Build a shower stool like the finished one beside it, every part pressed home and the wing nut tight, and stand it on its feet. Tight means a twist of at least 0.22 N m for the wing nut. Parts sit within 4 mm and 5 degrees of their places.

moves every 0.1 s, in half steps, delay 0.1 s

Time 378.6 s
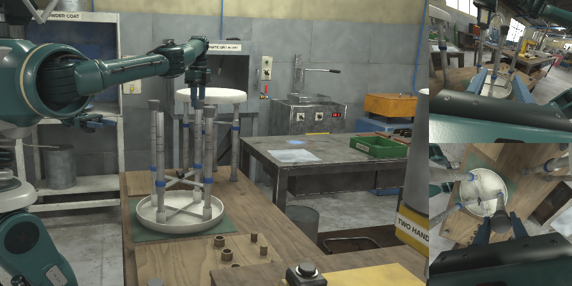C515 R485558604500600500550500586040e467515532 L397581620587500450450501413056e289543623

hold
hold
R499498498500500500522
hold
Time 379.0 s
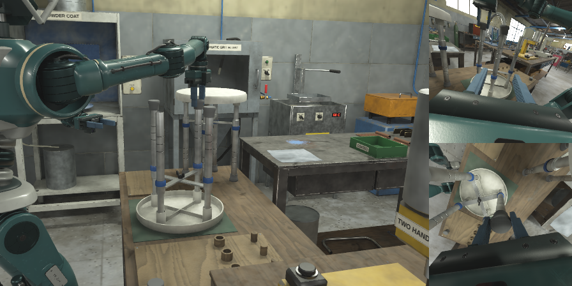C515 R485558605500600500550500586040e467515532 L397581620587500450450501413056e289543623

R500500500
hold
hold
hold
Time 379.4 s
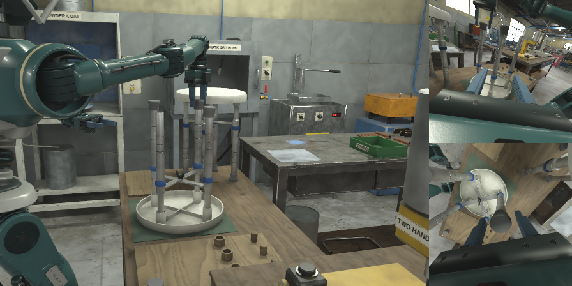C515 R485557605500600500550500586062e467514532 L397581620587500450450501413056e289543623

R500500500
R500488500
R500474500
R497456499
R498446492
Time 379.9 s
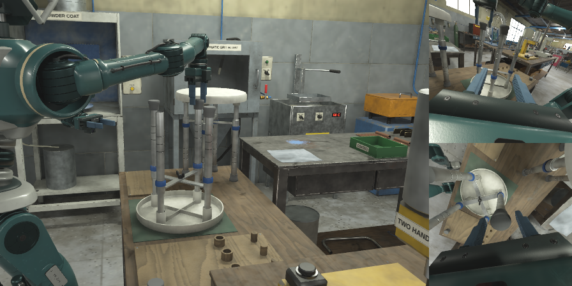C515 R485555604500600500550500587062e466513533 L397581620587500450450501413056e289543623

R498450471
R499464446
R500482423
R501496409
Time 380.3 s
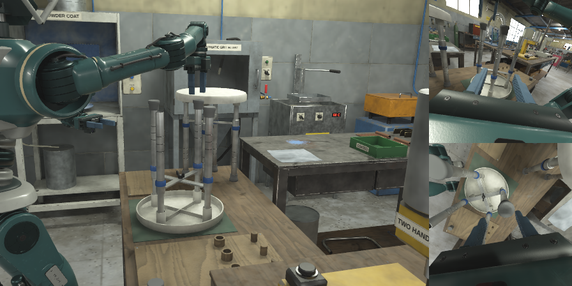C515 R485545599500600500550500586062e469509527 L397581620587500450450501413056e289543623

R500502402
R500504402
R500502405
R500502405
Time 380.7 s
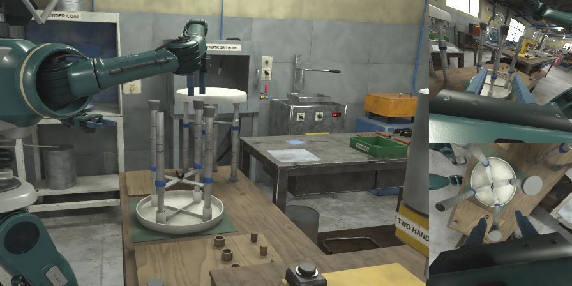C515 R485545579501600501550499586062e480511506 L397581620587500450450501413056e289543623

R498504402
R498504402
R498502402e503508408
R499502403
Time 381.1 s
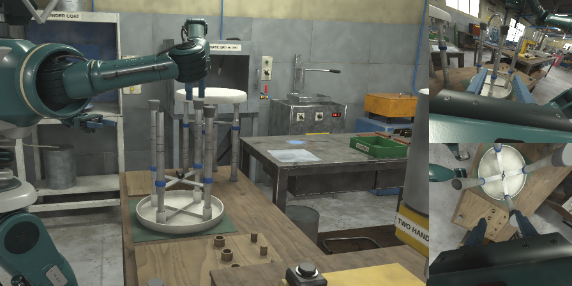C515 R485545558501600501550499586062e484514486 L397581620587500450450501413056e289543623

R497506404
R497510409
R496514412
R494520415
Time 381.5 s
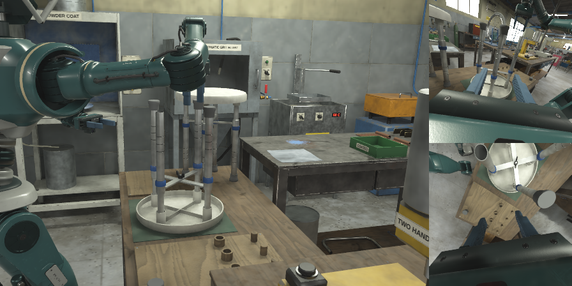C515 R484546538501600501550499586062e482517466 L397581620587500450450501413056e289543623

R491528419
R490534422
R490538426
R487544428
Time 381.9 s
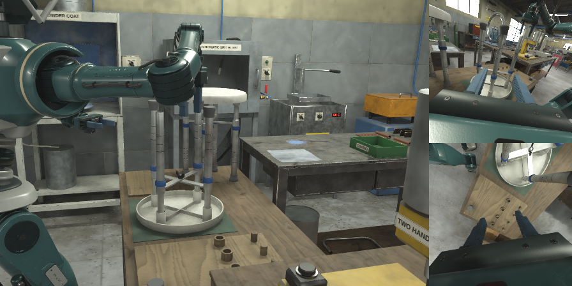C515 R483552520500600501550499586062e476522449 L397581620587500450450501413056e289543623

R486554431
R485560433e447524433
R484564440
R483568443
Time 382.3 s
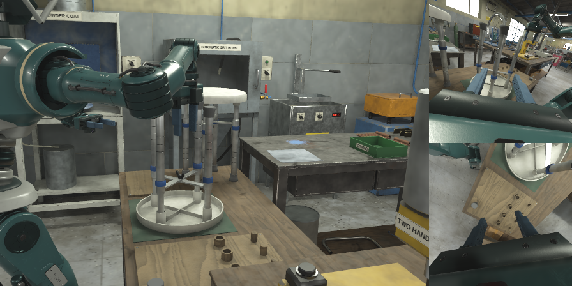C515 R480563505500600500550499586062e466526433 L397581620587500450450501413056e289543623

R483570446e442514450 Le499500498
R481572447
R480574445
R482578440
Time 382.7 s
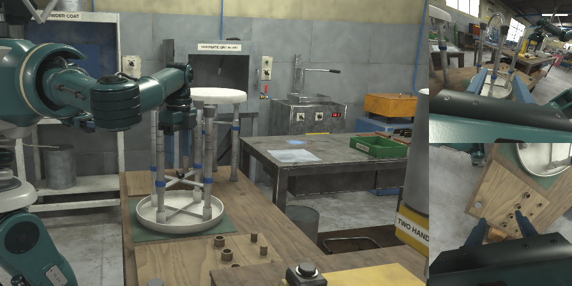C515 R476578493500600500550500586062e454530422 L397581620587500450450501413056e288544623

R483578443e438502465
R484578448
R483578446
R482576444e454494481 Le499500498
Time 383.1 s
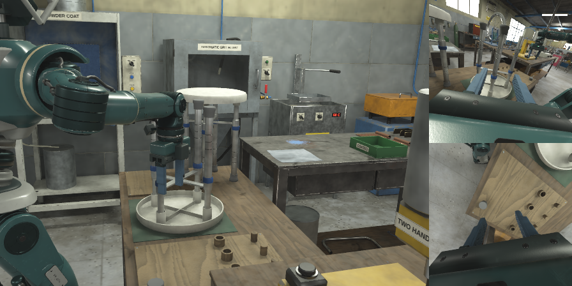C515 R473595481500600500550500587062e441529414 L397581620587500450450501413056e288544623

R483576446 Le504494503
R483578446
R485578447
R487576450e485502497
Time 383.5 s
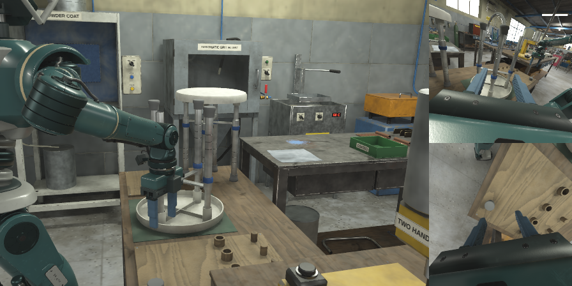C515 R469612469500600500550500586062e432528410 L397581620587500450450501413056e289543624

R486578457
R489582467e509520504
R493586479
R500586487
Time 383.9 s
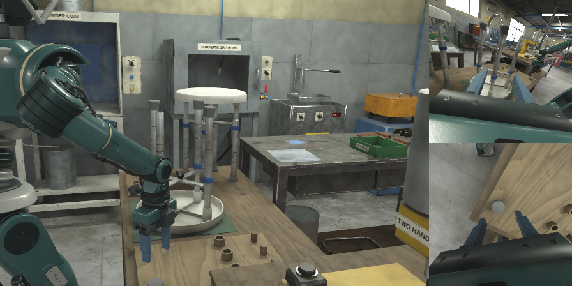C515 R466630460500600500550500586062e431530410 L397581620587500450450501413056e289543624

R502570492499500498500e594482541
R501552497e623456561
R495544503e613468569
R497538504501500502500e579492560
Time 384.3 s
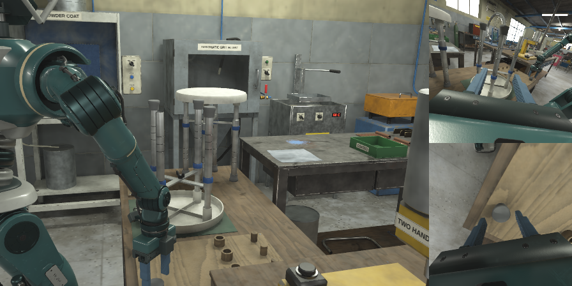C515 R466645458501600500550500587062e449528418 L397581620587500450450501413056e289543624

R499530503
R501518502
hold
hold
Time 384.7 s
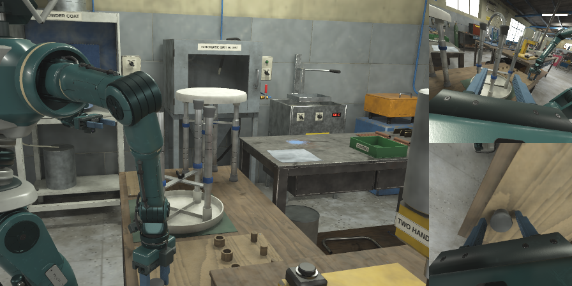C515 R466652458500600500550500587062e462528429 L397581620587500450450501413056e289543624

hold
hold
R498500501500500500460
R498500501500500500460
R498500501500500500460
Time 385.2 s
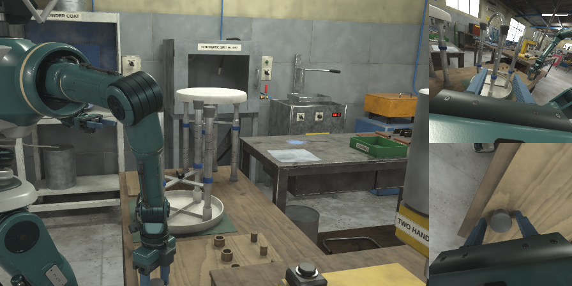C515 R466652459500600500550500587061e462528429 L397581620587500450450501413056e289543624

R498500501500500500460
R500500500500500500460
R500500500500500500490
R500500500500500500490
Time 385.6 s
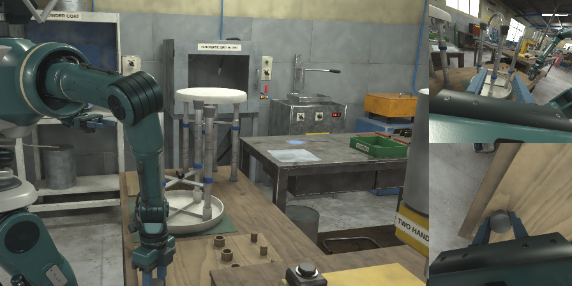C515 R466652459500600500550500586040e462528429 L397581620587500450450501413056e289543624

R500500500500500500490
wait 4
R500488500e494490494 Le500502500
R500474500
R497456499e477468478 Le500502500
R499442503e474456480
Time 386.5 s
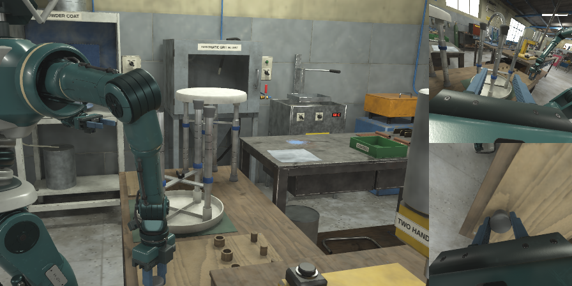C515 R466649459500600500550500586040e461526428 L397581620587500450450501413056e289543623

R501428502
R504416503
R504412512
R505414527
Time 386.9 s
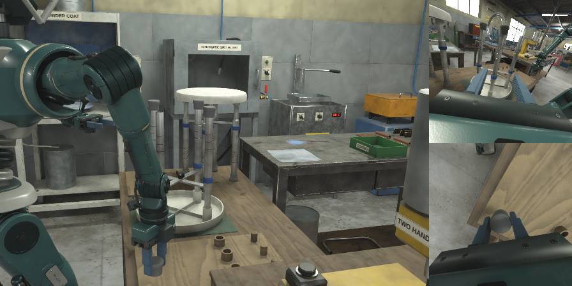C515 R466634459500600500550500586040e452515422 L397581620587500450450501413056e289543623

R511418537
R514422544
R516426548
R518428551
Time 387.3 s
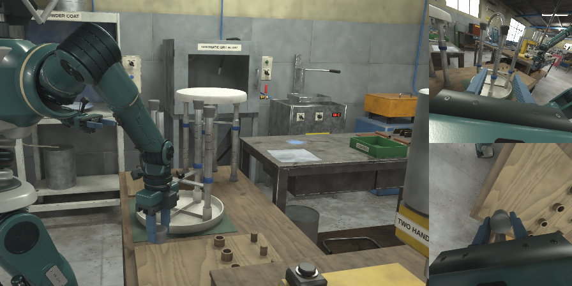C515 R468616466500600500550500587040e445507419 L397581620587500450450501413056e289543623

R519428553e496506497
R519426553
R518422551
R516422552
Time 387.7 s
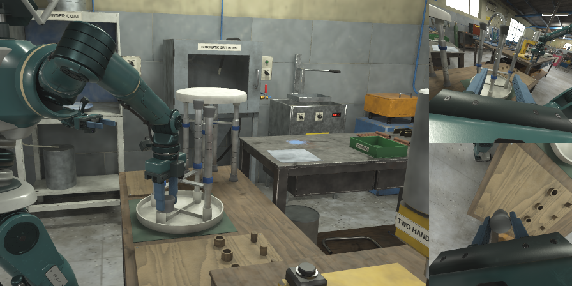C515 R472600477500600500550500587040e444507418 L397581620587500450450501413056e289543623

R517426554
R517428554
R518426556e542532519
R518424556
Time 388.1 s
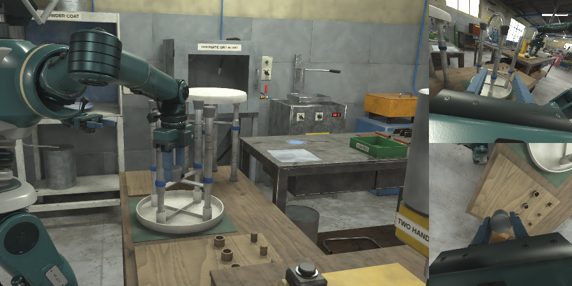C515 R475584488500600500550500587040e449510420 L397581620587500450450501413056e289543623

R517424554
R516426551
R516426552
R516428552
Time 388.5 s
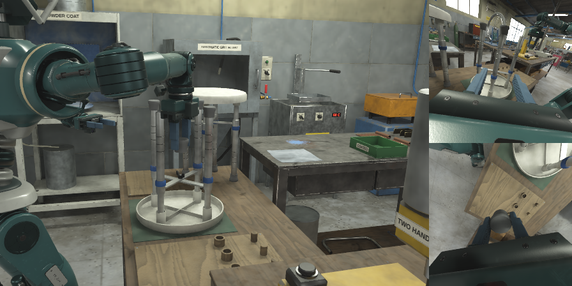C515 R478567499500600500550500587040e459516427 L397581620587500450450501413056e289543623

R511436555
R503444557
R497456554
R493470547e539516561
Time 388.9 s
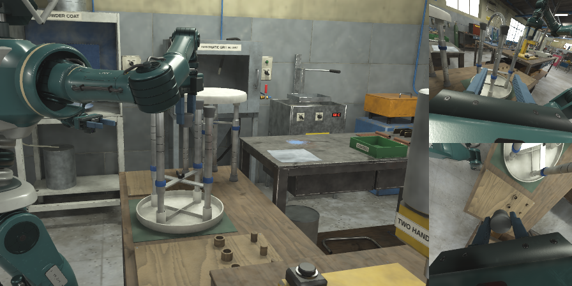C515 R480553511500600500550500587040e472524441 L397581620587500450450501413056e289543623

R491474543e528498553 Le504496503
R484474551e526482554 Le501496502
R476472562e525476564
R467480570
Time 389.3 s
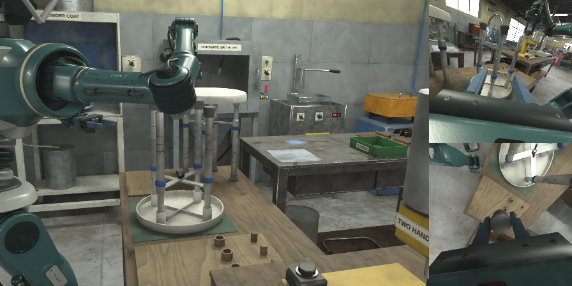C515 R478547521500600500550500586040e479525454 L397581619587500450450501413056e289543624

R459488572e520478568
R453496573e514466565
R447498576e509460568
R443500576e504460572
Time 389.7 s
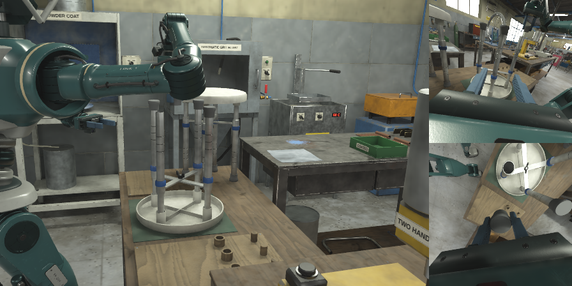C515 R470544536500600500550500586040e483519469 L397581620587500450450501413056e289542624

R445500575
R457504559
R469514544e499490546
R485520524
